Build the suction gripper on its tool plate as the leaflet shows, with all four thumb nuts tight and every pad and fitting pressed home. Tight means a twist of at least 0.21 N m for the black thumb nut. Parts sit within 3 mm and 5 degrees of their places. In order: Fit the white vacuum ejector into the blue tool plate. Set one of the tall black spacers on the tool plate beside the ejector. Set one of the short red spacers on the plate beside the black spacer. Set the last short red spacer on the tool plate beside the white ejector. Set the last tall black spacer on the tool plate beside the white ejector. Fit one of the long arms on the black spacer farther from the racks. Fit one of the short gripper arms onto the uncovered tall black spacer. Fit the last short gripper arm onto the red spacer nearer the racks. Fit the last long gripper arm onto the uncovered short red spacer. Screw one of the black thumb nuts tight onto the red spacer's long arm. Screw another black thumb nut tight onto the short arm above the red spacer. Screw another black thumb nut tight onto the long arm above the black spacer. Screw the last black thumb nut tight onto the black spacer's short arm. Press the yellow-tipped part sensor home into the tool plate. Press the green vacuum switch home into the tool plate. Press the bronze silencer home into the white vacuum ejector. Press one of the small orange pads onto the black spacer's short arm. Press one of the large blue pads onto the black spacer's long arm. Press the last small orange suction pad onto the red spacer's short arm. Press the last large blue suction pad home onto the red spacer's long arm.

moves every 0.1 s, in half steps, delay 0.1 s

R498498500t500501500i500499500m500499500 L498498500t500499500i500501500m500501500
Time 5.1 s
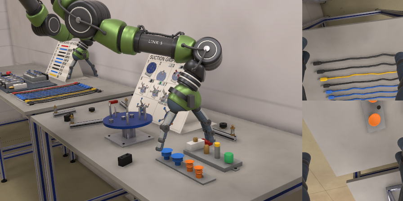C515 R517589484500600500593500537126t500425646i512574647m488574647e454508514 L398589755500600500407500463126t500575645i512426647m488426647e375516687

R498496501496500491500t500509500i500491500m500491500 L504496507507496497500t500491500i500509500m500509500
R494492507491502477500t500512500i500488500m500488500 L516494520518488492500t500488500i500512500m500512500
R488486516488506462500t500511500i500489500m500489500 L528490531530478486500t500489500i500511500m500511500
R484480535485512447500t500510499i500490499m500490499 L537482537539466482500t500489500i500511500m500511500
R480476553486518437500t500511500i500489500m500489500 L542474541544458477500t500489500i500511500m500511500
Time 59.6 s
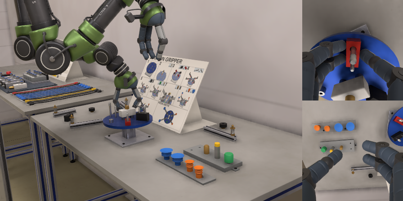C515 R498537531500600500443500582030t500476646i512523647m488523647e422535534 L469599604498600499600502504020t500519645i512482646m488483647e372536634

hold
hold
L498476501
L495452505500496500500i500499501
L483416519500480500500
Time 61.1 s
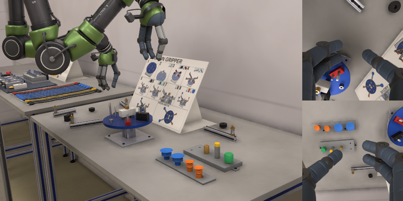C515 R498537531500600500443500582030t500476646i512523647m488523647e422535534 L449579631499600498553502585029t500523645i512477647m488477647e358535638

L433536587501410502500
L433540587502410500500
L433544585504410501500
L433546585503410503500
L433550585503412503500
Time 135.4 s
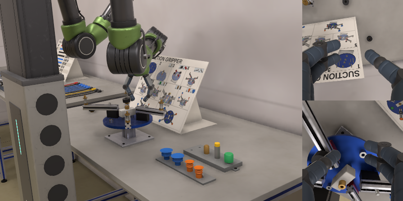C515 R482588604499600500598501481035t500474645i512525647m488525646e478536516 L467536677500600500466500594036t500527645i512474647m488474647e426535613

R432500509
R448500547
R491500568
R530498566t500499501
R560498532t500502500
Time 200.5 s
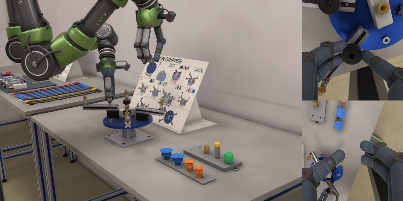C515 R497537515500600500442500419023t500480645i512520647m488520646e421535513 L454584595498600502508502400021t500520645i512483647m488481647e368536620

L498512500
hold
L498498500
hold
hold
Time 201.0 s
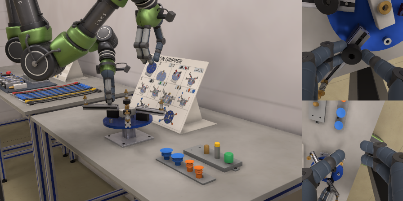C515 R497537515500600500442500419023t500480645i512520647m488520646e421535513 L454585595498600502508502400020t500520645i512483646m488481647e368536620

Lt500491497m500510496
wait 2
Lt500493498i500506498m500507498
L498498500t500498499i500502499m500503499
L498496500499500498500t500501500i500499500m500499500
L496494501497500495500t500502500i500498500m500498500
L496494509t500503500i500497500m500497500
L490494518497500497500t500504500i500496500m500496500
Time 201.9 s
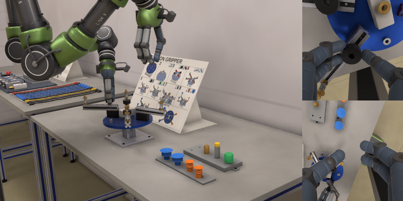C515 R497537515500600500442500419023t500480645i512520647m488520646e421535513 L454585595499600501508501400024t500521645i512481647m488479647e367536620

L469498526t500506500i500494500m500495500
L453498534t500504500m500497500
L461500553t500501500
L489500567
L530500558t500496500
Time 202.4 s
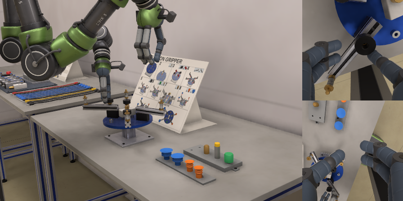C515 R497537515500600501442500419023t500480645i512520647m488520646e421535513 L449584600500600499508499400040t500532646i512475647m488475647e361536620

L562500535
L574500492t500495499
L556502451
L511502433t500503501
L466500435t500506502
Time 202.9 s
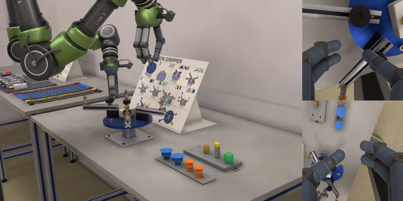C515 R497537516500600500442500419023t500480645i512520647m488520646e421535513 L458585605500600499507499400031t500523644i512475647m488475647e370536620

L431498470
L420500508t500504501
L447500549t500501500
L486502571
L534502559t500498499
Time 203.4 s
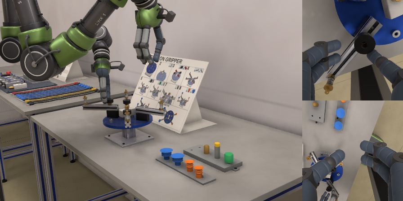C515 R497537514500600501442500419023t500480645i512520647m488520646e421535513 L448584600500600500508500400039t500530646i512475647m488475647e361536620

L563502531t500497499
L571500486t500497500
L551500448
L506500431
L463500436t500504501
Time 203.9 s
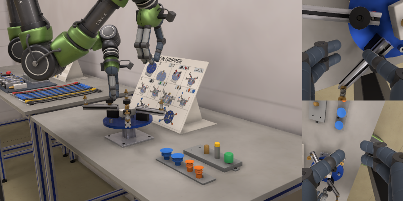C515 R498537516500600500442500419023t500480645i512520647m488520646e421535513 L458585605500600499508499400032t500524645i512475647m488475647e370536620

L433498470
L422500509t500502500
L447500549
L486500571t500497499
L534500559t500497499
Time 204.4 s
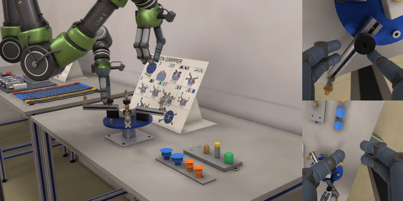C515 R497537515500600501442500419023t500480645i512520647m488520646e421535513 L448585601500600500508500400038t500530646i512475647m488475647e361536620

L563502531t500496499
L569500487t500497499
L551500450
L506500431t500502501
L463498436t500504501
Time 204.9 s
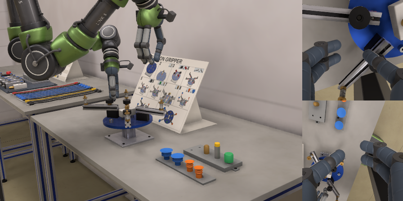C515 R498537516500600500442500419023t500480645i512520647m488520646e421535513 L458585605500600499508499400031t500523644i512475647m488475647e370536620

L433498470t500504501
L422500511t500503501
L447500549
L486500569t500497500
L532500559t500496500
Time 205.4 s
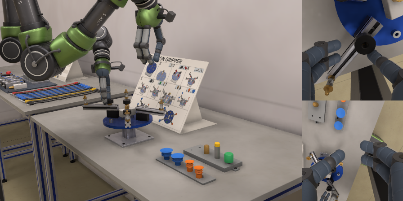C515 R497537515500600501442500419023t500480645i512520647m488520646e421535513 L448585601500600500508500400039t500531646i512475647m488475647e361536620

L563502531t500495499
L571500488
L551500450
L508500432
L463500436t500504501
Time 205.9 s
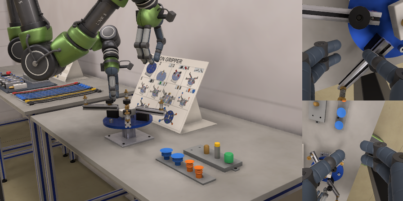C515 R497537516500600500442500419023t500480645i512520647m488520646e421535513 L458585605500600499508499400031t500523645i512475647m488475647e370536620

L433498470t500505501
L420500508t500504501
L447500549
L486502571
L532500559t500497499
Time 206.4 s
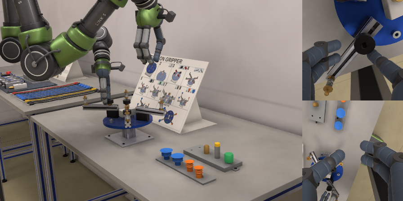C515 R497537515500600501442500419023t500480645i512520647m488520646e421535513 L448585600500600500508500400039t500530646i512475647m488475647e361536620

L563500531t500496499
L571500488t500497499
L553502451
L508500432
L468498433t500504501
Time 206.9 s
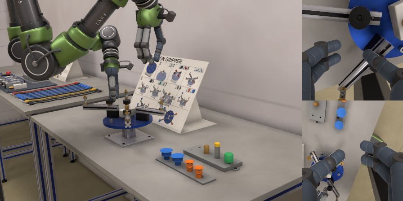C515 R497537516500600500442500419023t500480645i512520647m488520646e421535513 L458586605500600499508499400032t500523644i512475647m488475647e370536620

L459496456t500504501
L466498478
hold
Lt500499500
hold
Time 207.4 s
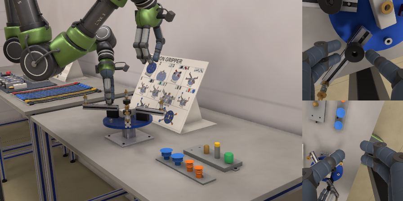C515 R497537515500600501442500419023t500480645i512520647m488520646e421535513 L453585596500600500508500400036t500528646i512475647m488475647e366536620

hold
Lt500499500
hold
L494498499
hold
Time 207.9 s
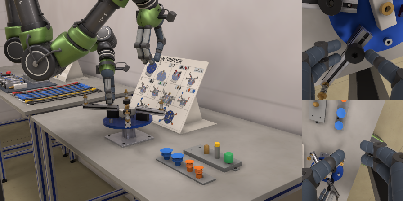C515 R497537515500600500442500419023t500480645i512520647m488520646e421535513 L454585596500600500508500400035t500527646i512475647m488475647e366536620

hold
hold
L472500516
L449500533
L456500556
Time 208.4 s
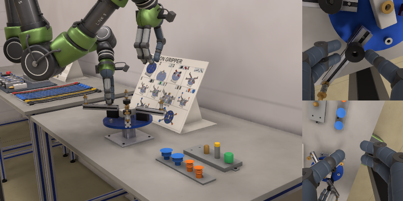C515 R497537515500600500442500419023t500480645i512520647m488520646e421535513 L453585596500600500508500400035t500527646i512475647m488475647e365536620

L486500571
L531500561t500497499
L564500533t500497499
L571500488
L553500449
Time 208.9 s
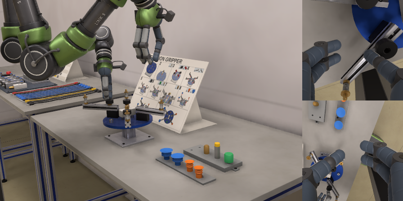C515 R497537515500600500442500419023t500480645i512520647m488520646e421535513 L452585608500600499508499400033t500524645i512475647m488475647e365536619

L508500430t500502501
L466498433
L456498453t500506502
hold
hold
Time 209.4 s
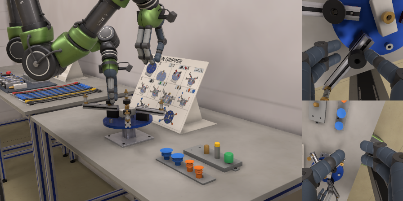C515 R498537515500600501442500419023t500480645i512520647m488520646e421535513 L455586597500600500508500400035t500527646i512475647m488475647e367536620

Lt500499500
hold
hold
hold
L495500495502460500500i500499500m500499500
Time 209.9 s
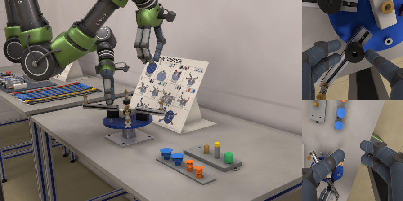C515 R497537515500600500442500419023t500480645i512520647m488520646e421535513 L453586596500600500508500400035t500527646i512475647m488475647e366536620

L496502493502420500500
L496502493500390500500
L499500498500382498500t500494500i500505500m500505500
L500498500500380498500m500506500
L500498500501388496500t500494500i500505500
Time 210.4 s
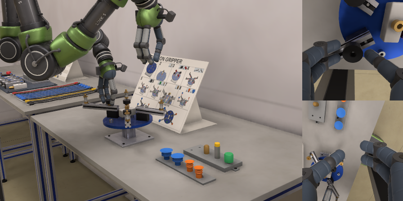C515 R497537515500600501442500419023t500480645i512520647m488520646e421535513 L453586595498600501559501419034t500526646i512475647m488475647e358536621

L500498498499420496500t500498500i500505500m500506500
Lt500499499i500505500m500506500
Li500505500m500506500
Lt500497499i500501499m500501499
Lt500487496i500507497m500507497
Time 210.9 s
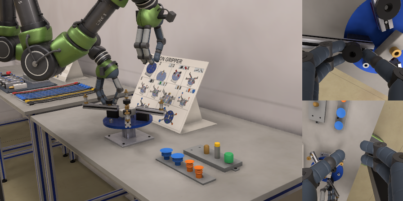C515 R497537515500600501442500419023t500480645i512520647m488520646e421535513 L454586595500600500591500460024t500523646i512481647m488483647e354535623

Lt500478491i500514494m500514494
Lt500472486i500520492m500520491
L498498500500506500500t500473487
L496498501500542500500t500475488
L495498503500584500500t500478490i500519493m500518493
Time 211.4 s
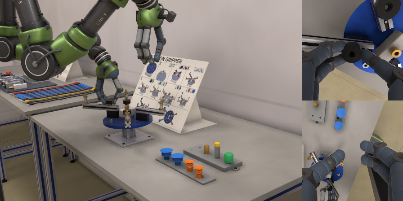C515 R497537515500600501442500419023t500480645i512520647m488520646e421535513 L454586595500600500591500459019t500519644i512482646m488484646e354535623

L495498503500616500500t500481493i500515495m500514495
L498498501498630500500t500478491i500517494m500515494
L500498502498636500500t500476489i500519492m500517493
L500498500496638499500t500475488i500520492m500518492
L500498500496638499500
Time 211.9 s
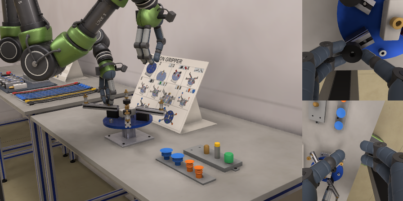C515 R497537515500600501442500419023t500480645i512520647m488520646e421535513 L453586595499600501537501407019t500519645i512482646m488485646e361536620

L500496500498632500500t500475489
L500496498498596501500
L500496498498554501500
hold
hold
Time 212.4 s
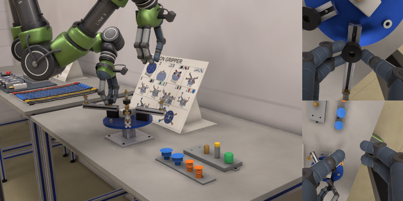C515 R497537515500600500442500419023t500480645i512520647m488520646e421535513 L453586595500600500458500409018t500519644i512482646m488485646e374536619

hold
Lt500476489i500522491
Lt500486495i500512496m500511496
L502494499t500499500i500501500m500501500
Lt500501500i500499500m500499500
L500496498t500502500i500498500m500498500
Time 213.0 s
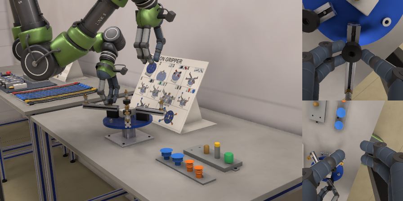C515 R497537515500600500442500419023t500480645i512520647m488520646e421535513 L453586595500600500456500410021t500520645i512480647m488484646e375536619

L500500498500484500500t500503499i500497499m500497499
L500500498500452500500t500505500i500495500m500493500
L498500500500420500500t500507500i500495500m500492500
L496500501500402500500t500504500m500492500
L496498501500396498500t500502500m500497500
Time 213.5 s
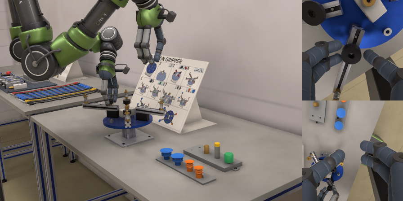C515 R497537515500600501442500419023t500480645i512520647m488520646e421535513 L454586595499600500484500401034t500526645i512475646m488476646e372536619

L496498501500396498500t500500501
L496498499500396498500t500497501i500505500m500504500
L498500500500396498500i500505500m500504500
L498498500499410498500t500495500m500504500
L498498500499444498500t500495500i500505500m500504500
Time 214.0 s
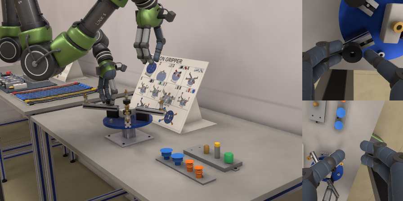C515 R497537515500600500442500419023t500480645i512520647m488520646e421535513 L453586595499600501558501419031t500525646i512478647m488476646e359536621

L498498500t500495500i500505500m500504500
Lt500495500i500505500m500504500
Lt500499500i500499500m500504500
Lm500504500
Lm500504500
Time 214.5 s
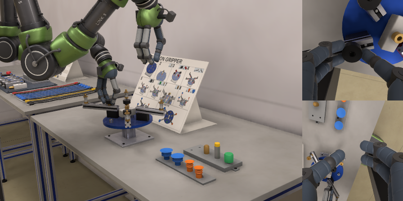C515 R497537515500600500442500419023t500480645i512520647m488520646e421535513 L454586595500600500571500430023t500521646i512480647m488482646e356535622

Lt500495499i500504499m500502500
L498500501t500486495i500512497m500508497
Lt500483493i500514496m500510496
Lt500482492i500514495m500512495
Lt500480491i500515494m500513495
Lt500478490i500517493m500515494
Lt500476489i500519493m500517493
Lt500475488i500520492m500518492
L497500503500502500500
L497500503500524500500
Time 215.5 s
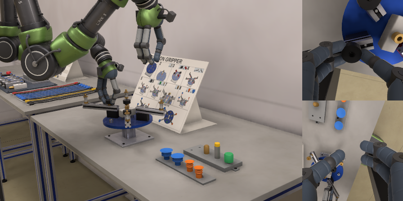C515 R497537515500600501442500419023t500480645i512520647m488520646e421535513 L454586595500600500571500430018t500518645i512482646m488484646e356535622

L497498503500552500500
L497498503500576500500
L497498503500586500500
L497498503498588500500
L497498503498586500500
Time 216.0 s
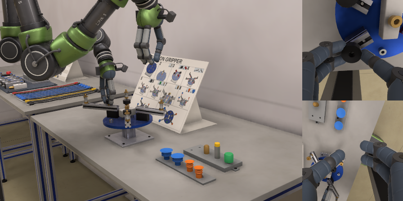C515 R497537515500600501442500419023t500480645i512520647m488520646e421535513 L453586595499600501536501407018t500518645i512482646m488484645e361536621

L500498502498572500500
L498498501500498500500
hold
hold
hold
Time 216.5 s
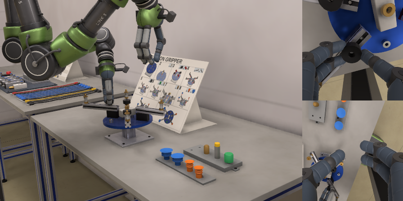C515 R497537515500600501442500419023t500480645i512520647m488520646e421535513 L453586595499600500518500402018t500518645i512482646m488484645e365536620

hold
L498496501t500478490i500517493m500516494
L500494502t500490496i500508497m500507497
Lt500501500i500499500m500499500
L499490504t500502500i500498500m500498500
L499478506t500502500i500497500m500497500
L499464514500498500500t500503500i500496500m500497500
L506440545500496500500t500505500i500495500m500494500
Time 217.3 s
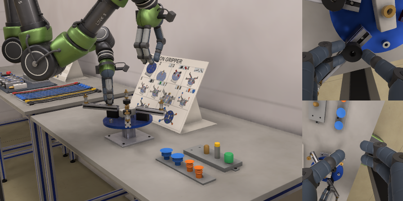C515 R497537515500600500442500419023t500480645i512520647m488520646e421535513 L454585596500600500519500402024t500522645i512480646m488482646e365536620

L514420579500492500500
L521404605500486500500i500496500m500495500
L522400616500480500500
L523398620500470500500t500501500
L523398620502460500500m500499500
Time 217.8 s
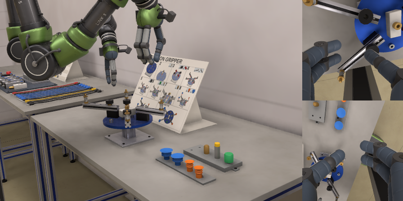C515 R497537515500600501442500419023t500480645i512520647m488520646e421535513 L457568611500600499526499404035t500527645i512475646m488475646e370536620

L523402622502450500500
L524410627501440502500
L526424635501430502500
L529440642502424500500
L531460649502420500500
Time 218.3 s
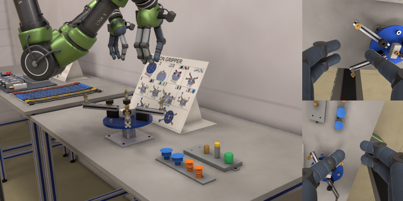C515 R497537515500600501442500419023t500480645i512520647m488520646e421535513 L463548638500600499560500420036t500527645i512474646m488474646e382535625

L531476651502418500500
L532488653502420500500
L532496655502422499500
L532498655502424499500
L532500655502428499500
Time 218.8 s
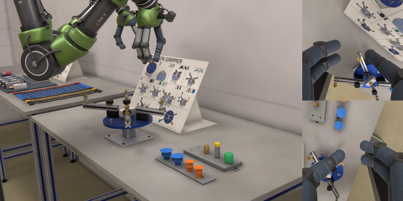C515 R497537515500600500442500419023t500480645i512520647m488520646e421535513 L470543671499600499595500467036t500527645i512474646m488474646e392532636

L532502655502432499500
L532506653502438499500
L531524649502446500500
L528548636502454500500
L519588597502466499500
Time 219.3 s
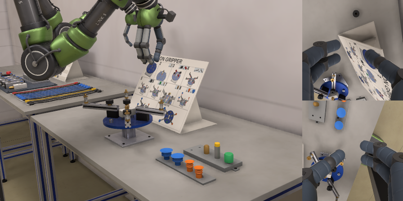C515 R497537515500600500442500419023t500480645i512520647m488520646e421535513 L478544704500600498599500516036t500527645i512474646m488474646e402525650

L511622552504478499500
L502646511
L497654487
L494658474502498499500
L493660470502498499500
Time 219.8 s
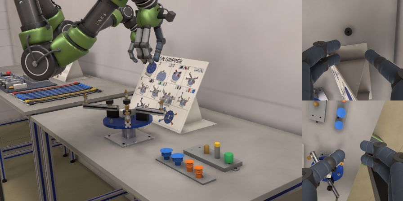C515 R497537515500600500442500419023t500480645i512520647m488520646e421535513 L480569716500600499595501532036t500527645i512474646m488474646e402524652

L493660468
L493656470
L492632472500498500500
L493602478
L495560485
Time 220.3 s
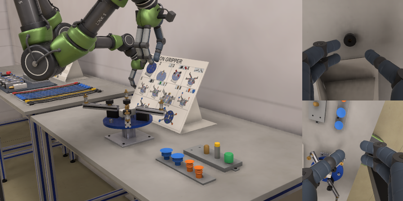C515 R497537515500600500442500419023t500480645i512520647m488520646e421535513 L479601711500600499594500533036t500527645i512474646m488474646e400526649

hold
hold
L497500497
hold
hold
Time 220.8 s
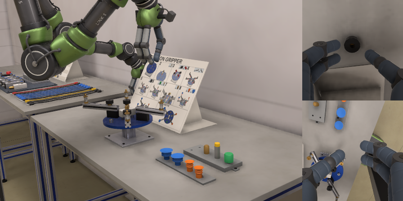C515 R497537515500600500442500419023t500480645i512520647m488520646e421535513 L479609709500600499594500534036t500527645i512474646m488474646e401525649

hold
hold
L500498498
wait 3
L499510498502502499500
L499524498
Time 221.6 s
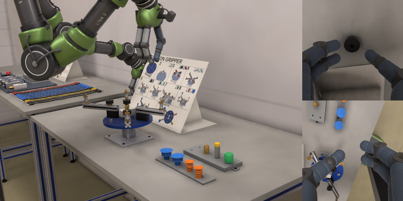C515 R497537515500600500442500419023t500480645i512520647m488520646e421535513 L479609709500600499594500534036t500527645i512474646m488474646e401525649

L499534498
L500536498
L500532500
L500524500t500496500i500504500m500503500
L498516500t500495500i500505500m500504500
